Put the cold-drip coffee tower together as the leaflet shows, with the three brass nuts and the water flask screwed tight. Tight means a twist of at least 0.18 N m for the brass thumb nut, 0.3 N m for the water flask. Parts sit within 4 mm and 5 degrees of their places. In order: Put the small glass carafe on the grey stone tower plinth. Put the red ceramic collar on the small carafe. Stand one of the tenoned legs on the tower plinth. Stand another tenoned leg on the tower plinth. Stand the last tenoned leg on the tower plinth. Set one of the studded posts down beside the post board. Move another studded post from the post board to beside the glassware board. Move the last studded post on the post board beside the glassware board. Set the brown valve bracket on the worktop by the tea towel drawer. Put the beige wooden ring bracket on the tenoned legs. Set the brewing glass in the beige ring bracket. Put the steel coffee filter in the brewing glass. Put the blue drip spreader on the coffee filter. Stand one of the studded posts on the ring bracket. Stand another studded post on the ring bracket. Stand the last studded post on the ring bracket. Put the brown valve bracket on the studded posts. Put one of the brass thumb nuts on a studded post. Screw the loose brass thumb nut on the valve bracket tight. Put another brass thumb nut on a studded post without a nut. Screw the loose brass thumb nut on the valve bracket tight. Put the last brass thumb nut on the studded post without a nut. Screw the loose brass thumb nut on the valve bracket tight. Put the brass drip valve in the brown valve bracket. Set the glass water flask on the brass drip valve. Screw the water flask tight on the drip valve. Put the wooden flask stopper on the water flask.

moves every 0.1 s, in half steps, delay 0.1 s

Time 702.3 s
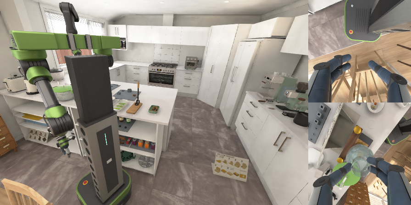C526 R277586650500600499530499405033t500475644i512525646m488526646e335578584 L335708433500600499577500436040t500529645i512472646m488472646e374607393

R500496496503634499500t500524491i500481494m500478493
R501498496503636499500t500527489i500480493m500476492
R501496498501638498500t500528488i500479493m500474491
R503496499501632498500t500522492i500484495m500480494
R503496499501596498500t500507498i500494499m500493499
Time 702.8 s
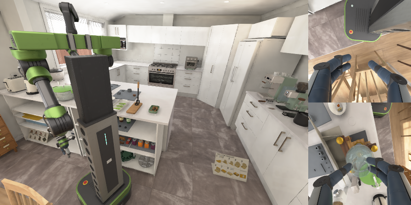C526 R276586650499600499445499417033t500475644i512524645m488526646e328566583 L334708433500600500577500436040t500529645i512472646m488472646e374607393

R505496498503548497500t500499500i500501500m500501500
R503498497503482499500t500498500i500502500m500502500
R503498497500428500500t500497500i500503500m500503500
R503498497500390500500t500496500i500504500m500504500
R503498497500374500500t500494501i500506500
